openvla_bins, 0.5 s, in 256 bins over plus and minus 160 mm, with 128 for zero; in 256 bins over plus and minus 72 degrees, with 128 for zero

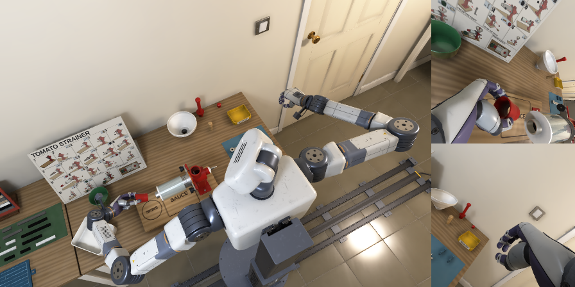R 335 -197 1418, -16 22 96, -59 -80 8, 8, tips 15 35 125, 23 59 125, 6 59 125, -10 40 66, -22 39 60. L -383 270 1417, 92 -13 36, 38 25 -89, 39, tips 15 -18 124, 24 -72 125, 6 -73 125, -10 -43 56, -22 -42 51. Base. Camera 2270, -7 -50 -86

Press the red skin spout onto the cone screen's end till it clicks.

128 128 128 128 128 128 23 128 128 128 128 128 128 128 128 128 128 128 128 128 128 128 156 132 114 124 146 100 65 128 133 129 128 126 128 128 127 128 128 128 128 128 128 128 128 128 128
